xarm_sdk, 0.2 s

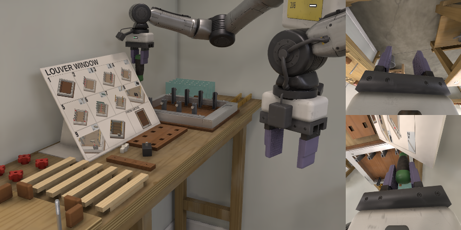R 500 -497 232, 3 2 -100, 83 -55 1, 29. L 266 401 200, 0 1 -100, -57 82 0, 52. Base. Camera 527 1003 453, -10 -95 -28, -99 10 0
right.set_servo_cartesian([499.6, -497.1, 231.6, 179.4, -1.7, 56.6])
right.set_gripper_position(258)
left.set_servo_cartesian([265.6, 400.5, 200.1, 179.8, 0.3, -144.9])
left.set_gripper_position(468)
base.move(0.0, 0.0, 0.0)

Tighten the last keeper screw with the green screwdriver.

right.set_servo_cartesian([501.1, -497.1, 236.1, 179.1, -1.8, 56.7])
right.set_gripper_position(176)
left.set_servo_cartesian([265.8, 400.6, 200.3, 179.8, 0.3, -144.9])
base.move(0.1, 0.2, 0.0)
